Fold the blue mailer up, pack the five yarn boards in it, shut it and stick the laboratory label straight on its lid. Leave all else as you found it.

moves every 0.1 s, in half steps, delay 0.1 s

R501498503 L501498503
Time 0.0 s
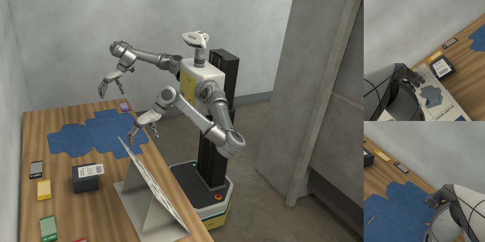C530 R409687646500600500409500459104t509490633i525612635m507613635r489613631e406650739 L467686535498600501591501541104t509510633i525388635m507387635r489387631e563683527

B499495500
B495483500
B490468500
B487456500
B486452500
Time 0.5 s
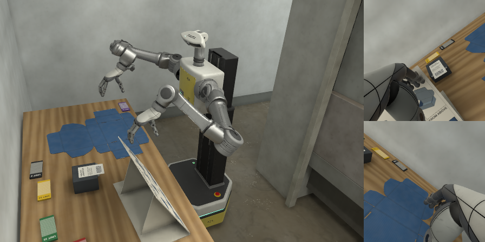C530 R408687652500600501409500459104t509490633i525612635m507613635r489613631e405650747 L466687541498600502591501541104t509510633i525388635m507387635r489387631e562683534

B487457500
B490469500
B495485500
hold
hold
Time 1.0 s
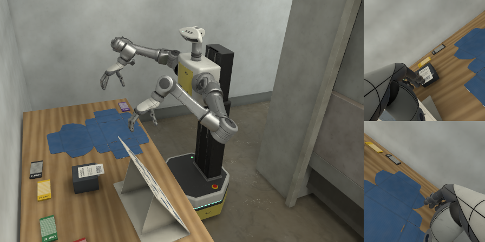C530 R406687673500600500409500459104t509490633i525612635m507613635r489613631e402650765 L463686562498600500591501541104t509510633i525388635m507387635r489387631e560683553

hold
hold
hold
L502496504
hold
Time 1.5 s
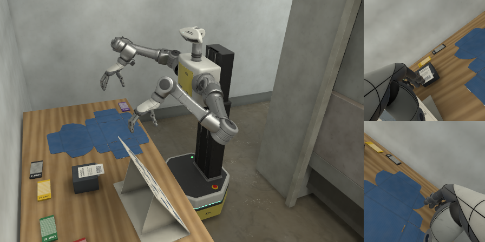C530 R406687673500600500409500459104t509490633i525612635m507613635r489613631e402650765 L463686561498600501591501541104t509510633i525388635m507387635r489387631e560683553

hold
hold
hold
E495504
E479514
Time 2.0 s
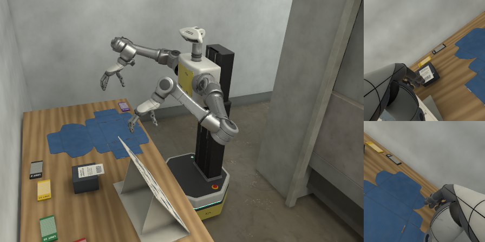C530 R406687672500600500409500459104t509490633i525612635m507613635r489613631e402650765 L463686561498600501591501541104t509510633i525388635m507387635r489387631e560683553

E464524
E462525
hold
hold
hold
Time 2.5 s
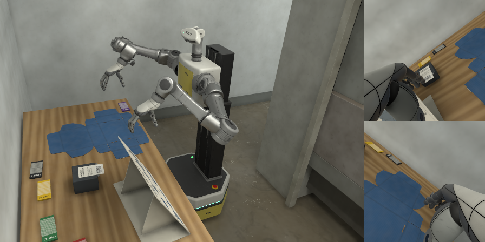C530 R406687672500600500409500459104t509490633i525612635m507613635r489613631e402650765 L463686561498600501591501541104t509510633i525388635m507387635r489387631e560683553

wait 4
Rm500499500
Ri498500500m499487501r500493501
Ri495500500m498454486r499465497
Ri493500499m499443464r500436470
Ri494500499m501455452r500442450
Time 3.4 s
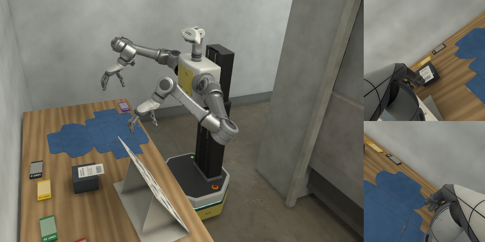C530 R406687672500600500409500459096t509490633i523612635m505592634r488599632e402650765 L463686561498600501591501541104t509510633i525388635m507387635r489387631e560683553

Rm501481465r503472448
hold
Rm501498493
Rm501500495r500500497
Rr500500498
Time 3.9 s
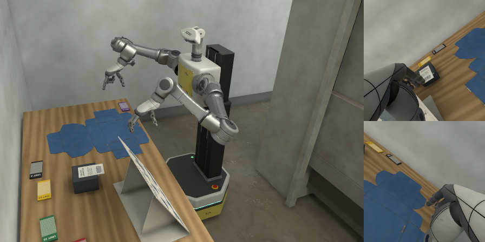C530 R406687672500600500409500459073t509490633i517612634m506547584r489543573e402650765 L463686561498600501591501541104t509510633i525388635m507387635r489387631e560683553

hold
hold
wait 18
R505506504t501505501i500491502 L490500513500506500500t500497501i500503501m500503500r500503500
R509514504t501508501i499488502 L477504527500514500500t501494501i500507501m500507500r500507500
R513524506t502510500i500487501 L466508539500520500500t501491500i500509500m500509500r500509500
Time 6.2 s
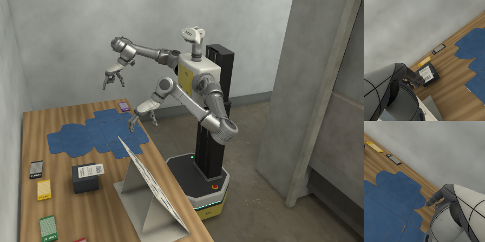C530 R406687672500600500409500459073t509490633i517612634m507547580r489543571e402650765 L463686561498600501591501541104t509510633i525388635m507388635r489387631e559683553

R515530507t502510500i500489498 L461510546500524500500t502490500i500510499m500510500r500510500
R518532508t502510499i500490495 L457512549499528502500t502491499i500509499m500510500r500510500
R518530508500498500500t502510496i500491492 L456514548499528502500t502491500i500509500m500511500r500511500
R519530507t502510493i500491491 L458518547500528500500t502490500m500511500r500510500
R520532505t502510490i500491493 L457520549502528501500t501495500i500506500m500505500r500505500
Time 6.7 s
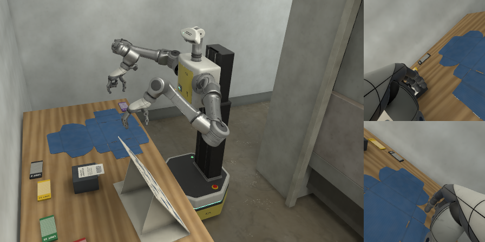C530 R410695673500600500409500458043t512509633i516589630m507547580r489543571e401654765 L452690573499600501598501518074t511494634i525404635m506404635r489404631e548686552

R520532505t502509492 L459520549501528503500t501496500i500505500m500503500r500503500
R520532505t502509496i500496499 L460520548501526503500t500494500i500504500m500502500
R520532505i500496500 L462522548499526502500t500499500i500501500m500501500
R519532507500498500500t499500503i501494498m500500499r500500499 L461522550500528500500
R519534507t499494502i500499500m499500500r500500501 L460524552500528500500
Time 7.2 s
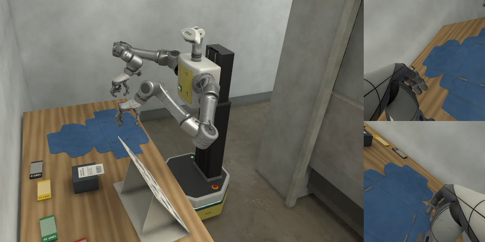C530 R415704674500600500409500458024t515523623i517579624m507547580r489543571e401658764 L441696585499600501600501494058t513485634i525411635m506411635r489410631e536691554

R519534507t500497499i500500501r500500501 L462526553502528501500e448532518
R517534506t501501497i500501501 L465526552501528503500
R517534506t501503498 L466526550499528502500
R519532507t501504500m501500500 L466526550500526500500
R519530507498498499500t501507499i501493498m501500499r500500498 L465528552502526501500
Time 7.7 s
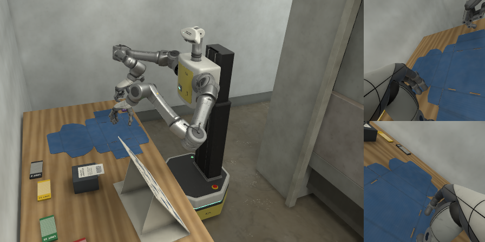C530 R419713675500600501409500457024t515521622i517577624m506547580r489543572e400663763 L432703598499600501595501468060t512487634i525411635m506411635r489410631e523698558

R519530507t501513497i502486495m500500496r500500497 L465532552501528503500
R519532507t500501500i500501500m500500501r501500500 L465534552499528502500
R522532506i499507502m500500502r500500501 L466538550500528500500
R522530506 L467540551500526500500
R520530505 L467542551501526503500
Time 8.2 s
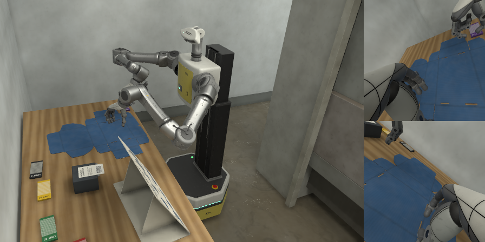C530 R424722676500600500410500457017t516527622i518573623m507547580r490543571e400669762 L422712611500600502584501445060t512487634i525411635m506411635r489410631e512703563

R518532504500498500500t500499500 L467544551501528503500
R518532504 L470544550500528500500
R520532505 L470544550500526500500
R517528506 L472540546499524502500
R515524505 L476536542499522502500
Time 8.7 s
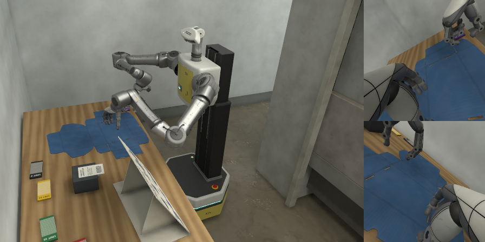C530 R428730677500600500410500456020t515525622i517576623m507547580r489543571e400675759 L414724623501600502568501426060t512487634i525411635m506411635r489410631e501708571

R512520503 L482528534502518501500
R510514502 L487522523502512501500
R506506501 L494512513499506502500
L500502504499502502500
hold
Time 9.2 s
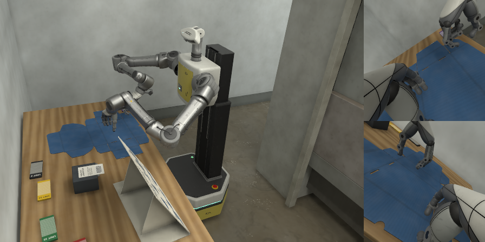C530 R431735678500600500410500456020t515525622i517576623m507547580r489543571e401679758 L409731631501600502557501418060t512487634i525411635m506411635r489410631e495711576

hold
hold
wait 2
L504498502
R504496502
hold
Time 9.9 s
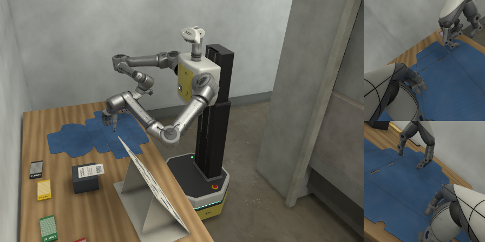C530 R431735678500600500410500456020t515525622i517576623m507547580r489543571e401679758 L409731631500600502556502417060t512487634i525411635m506411635r489410631e496711576

R502498501
hold
R502502501 L504500502
R504504502499500502500 L505506504500502500500
R506510501498500504500 L508514506
R509516500498498504500 L513520506500502500500
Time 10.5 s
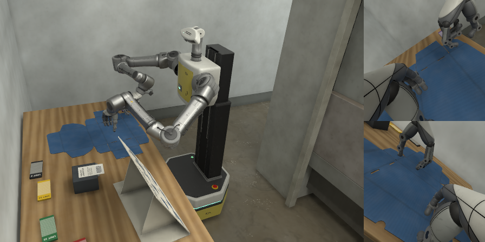C530 R431736678500600500410500456020t515525622i517576623m507547580r489543571e401679758 L410732631500600502556502417060t512487634i525411635m506411635r489410631e496711576

R510520498498498504500 L513522506500502500500
R509520500498500504500 L512522508500504500500
R509520500498500504500e505526494 L512524508
R511520501498500504500 L512526508500502500500
R509520500498500504500 L513524506500502500500
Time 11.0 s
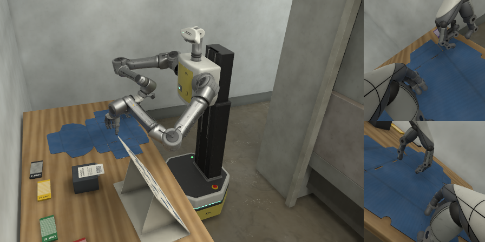C530 R433741677497600498411496455020t515525622i517576623m507547580r489543571e401683756 L412738633500600502554502416060t512487634i525411635m506411635r489410631e499715576

R507518499497500505500 L513520506500504500500
R507514499 L511518505
R506510501e499498493 L507514503
R504506502499500502500e499490493 L505506503
hold
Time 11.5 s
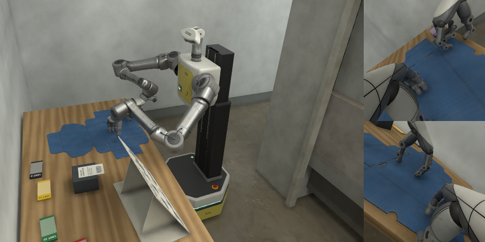C530 R434746677494600497411493455020t515525622i517576623m507547580r489543571e402687754 L415744634500600502552502415060t512487634i525411635m506411635r489410631e501718577

L502498501
hold
hold
L502502501
L502506501
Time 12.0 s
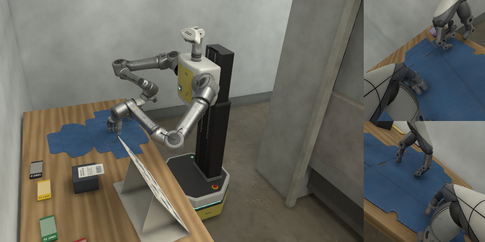C530 R434746677493600497411492455020t515525622i517576623m507547580r489543571e402686753 L415744634500600502552502415060t512487634i525411635m506411635r489410631e501718577

L501510503
L501512503
L502514501
Lt500499500
hold
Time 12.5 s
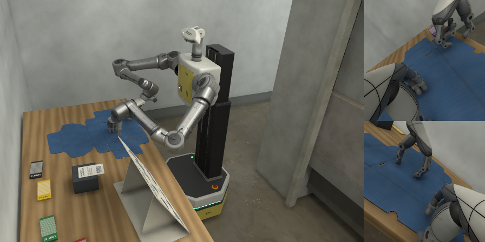C530 R435746677493600497411492455020t515525622i517576623m507547580r489543571e402686753 L415746634500600502552502415060t512488634i525412635m506412635r489410631e502719577

L503510499t500499501
hold
L503508499m500499501
hold
Lt500499500m500499501
L502508501i500500501
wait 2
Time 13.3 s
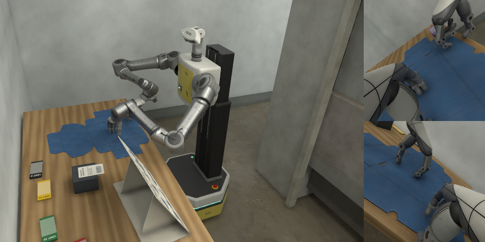C530 R435746677493600497411492455020t515525622i517576623m507547580r489543571e402686753 L415745634500600502552502415059t512487634i525412636m506412635r489410631e501719577

hold
Li500500499
L503506499m500498500
hold
L502508501
hold
Lm500498501
hold
hold
Lt500499499
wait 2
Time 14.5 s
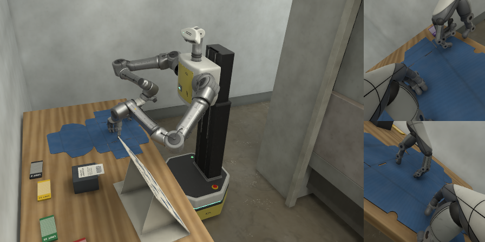C530 R435746677493600497411492455020t515525622i517576623m507547580r489543571e402686753 L415746634500600502552502415059t512487634i525412635m507412635r489410631e501719577

R502502501 Lt500499500
R502504501 Lm500497501
R500506500
R500506500 Lt500499501i500499501
R502508501
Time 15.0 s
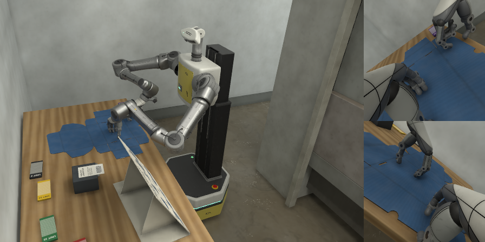C530 R435747677493600497411492455020t515525622i517576623m507547580r489543571e402687753 L415746634500600502552502415059t512487633i525412635m507412635r489410631e502719577

R502508501
Lm500497501
R499502502 Li500499500
R501502503
R502502501
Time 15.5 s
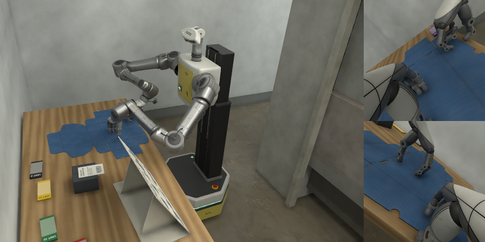C530 R435748677493600497411492455020t515525622i517576623m507547580r489543571e402688753 L415745634500600502552502415059t512487634i525412636m507411635r489410631e502719577

R502502501
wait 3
Rt500499500
Li500498500
Lt500500499i501498499
Ri499501501
Lm500498501
Li499501500
Lt500500501
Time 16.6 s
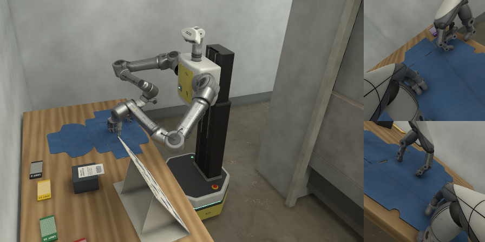C530 R435748677493600496411492455021t515524622i517576623m507547580r489543571e402688753 L415746634499600503552502415060t512487633i525410635m507411635r489410631e502719577

R500500500
R498500499
R498502499
R496502498
hold
R496500498
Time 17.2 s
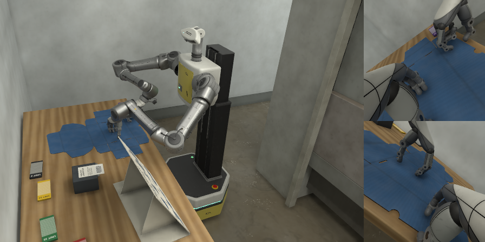C530 R434748677493600497411492455021t515524622i517575623m507547580r489543571e402688753 L415745634500600502552502415059t512487634i524411635m507411635r489410631e502719577

R496500498t500501500i499503501
R496502498
R496502498
R496500498i499503501
hold
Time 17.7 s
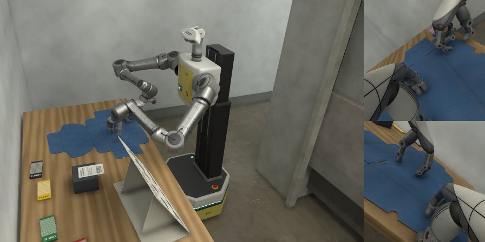C530 R433748676493600497411492455022t515524622i517576623m507547580r489543571e402687754 L415745634500600502552502415059t512487634i524411635m507411635r489410631e502719577

hold
R498502499
hold
Rt500503500 Lm499497501
Rt500504500 Lm499497500
R497500501
Rt501504500
Rt501505500
Lm501498501
Lm501499501
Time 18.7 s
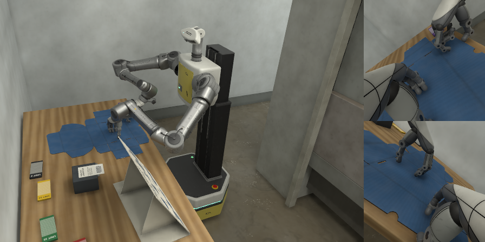C530 R433748676493600497411493455023t515524623i517578624m507547580r489543571e402687754 L415746634500600502553502415060t512487634i524411635m506410635r489410631e501719577

R500498500t501505499i499500500
Ri500499500
R499496497 Lt500500499
R499494497 Lm501499501
R498492499i500499499
R498490499 Lm501499501
R498490499 L504508500499502497500m501500501
R499490497t501505498 Lt500500501
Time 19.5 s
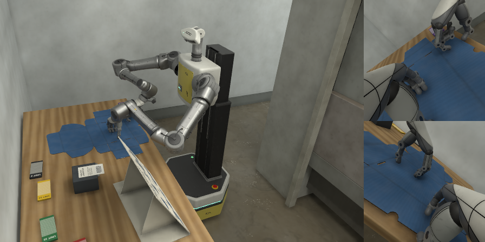C530 R433747676493600497411492455022t515524623i517577623m507547580r489543571e402686754 L415746634499600502553502415060t512487633i524411635m506410635r489410631e502719577

R499490497
R498492499t501506498
R500494500t500499500
R500492500t499496501
R499492497
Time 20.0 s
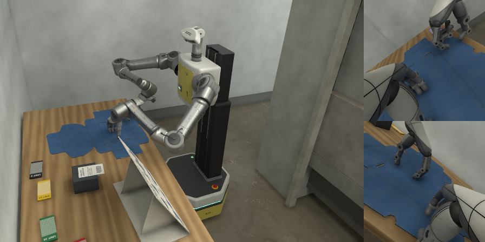C530 R432745676493600497411492455017t516529621i517577623m507547580r489543571e401685754 L415746634500600502552502415060t512487634i524411635m507410635r489410631e501719577

R499492497 Lt500501500m501501501
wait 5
Lm500501500
hold
Lm500502500
hold
hold
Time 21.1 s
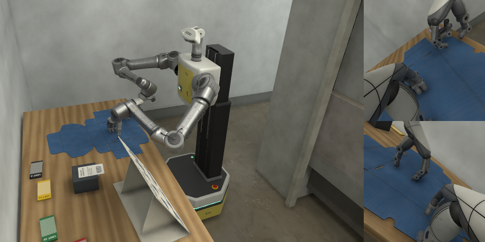C530 R432744675493600497411492455021t515525622i517577623m507547580r489543571e401684754 L415746634500600502552502415060t512487634i524411635m506411635r489410631e501719577

R503498504499500502500 Lm501502501
R506498505498500504500
R508500506497500507500
R509500504496500509500e500492487
R509500504496500509500e498484481
R509502504496500509500e498486481
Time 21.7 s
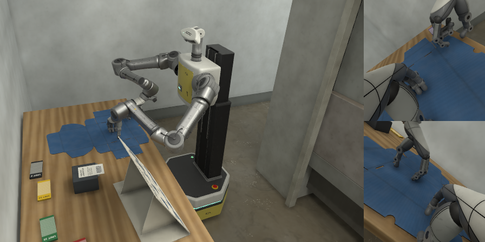C530 R433744676489599494411487456021t515525622i517577623m507547580r489543571e401684752 L415746634500600502552502415060t512487634i524411635m506411635r489410631e502719577

R507506503497500507500e500490482
R505506503497500505500e499488484
R505510503e500492487
R504512502e501492489
Re502494492 Lm500502500
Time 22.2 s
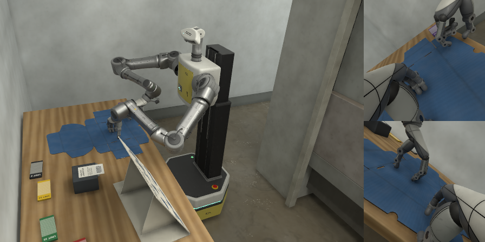C530 R434746677483598492412481456021t515525622i517577623m507547580r489543571e401681747 L415746634500600502552502415060t512487634i524411635m507411635r489410631e501719577

L504508500
hold
Lm501503500
hold
L504512500
L504514500
R502500501 L504516500m500502501
hold
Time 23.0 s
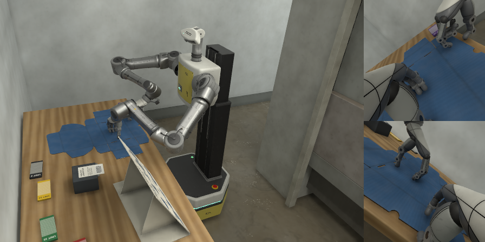C530 R435747677483598492412481456021t515525622i517577623m507547580r489543571e401680746 L415746634500600502552502415060t512487634i524411635m507412635r489410631e501719577

L505518498i500500501
Lm500501501
Li501500501
hold
Li501500500
Lt500500501
hold
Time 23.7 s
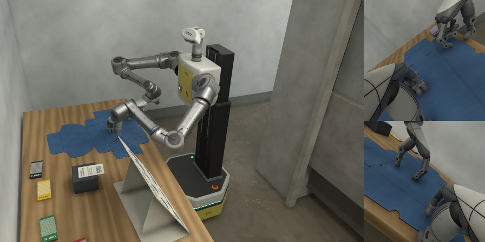C530 R435747677483598492412481456021t515525622i517577623m507547580r489543571e401680746 L415746634500600503552502415059t512487634i525411636m507412635r489410631e501719577

Lm499500501
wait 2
R500500500
R500504500
R500506500
R500506500 L504518500t500500499m499500500
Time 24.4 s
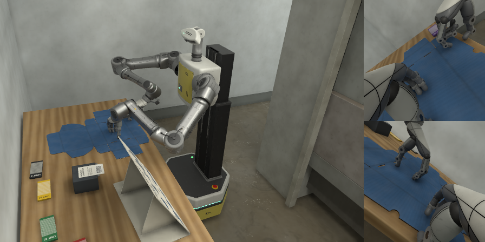C530 R435747677483598492412481456021t515525622i517577623m507547580r489543571e401680747 L415745634500600502552502414059t512487635i525411636m507412635r489410631e501719577

R502506501 Lm499499500
R502506501
Lt500499500
R500502500t500499501
Lm500499501
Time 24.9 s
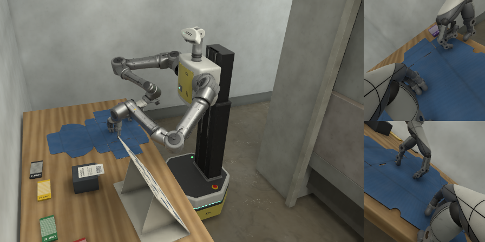C530 R435748677484598492412482456020t516526621i517577623m507547580r489543571e401681747 L415746634500600502552502414060t512488633i525411635m506412635r489410631e501719577

hold
R500504500t500498501 Lt500498501
R498504499t500498501
Rt500498502
R496502498 Li499500500m501499501
R496502498
R496504498 Lm501498501
R495504497 Lt500499500
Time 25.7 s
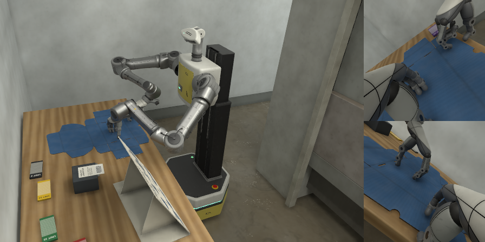C530 R434748677484598492412482456022t515524622i517577623m507547580r489543571e401680747 L415746634500600502552502414059t512487634i525411635m506412635r489410631e501719577

R495504497
R495504497
Rt500501501
R496502498
R496502498
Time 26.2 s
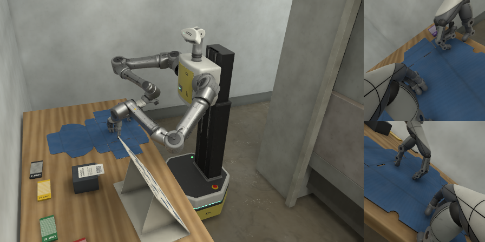C530 R433748676484598492412482456022t515524622i517577623m507547580r489543571e401680747 L415746634500600502552502415059t512487634i525411635m506411635r489410631e501719577

hold
R498504499t500501501
hold
R498502499t500502501
hold
Li500501500
Rt500503500 Lm501498501
hold
Lt500499500
Rt501504499
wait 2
R496502498 Lt500499500
Rt501505500
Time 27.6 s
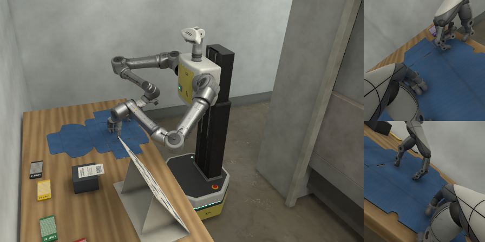C530 R433748676484598492412482456022t515523622i517577623m507547580r489543571e401680747 L415746634500600502552502415059t512487634i525411635m506412635r489410631e501719577

R495502497
R495504497 Lm502497501
R495504497t501506500
R495502497t501507500 L504518500
hold
R495504497t501508499 Lm501498501
Rt502509499 Lt500499500m500498501
R495502497
Rt502510499
hold
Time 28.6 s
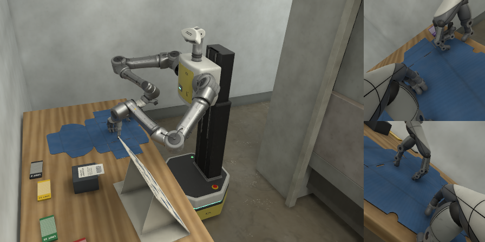C530 R433748676484598492412482456023t515522622i517577623m507547580r489543571e401679748 L415746634500600502552502415060t512487634i525411635m507411635r489410631e501719577

Rt502511499 Li500502500m500498501
hold
hold
Rt502511498 Lm499498501
R496500498
R496498498t502511498
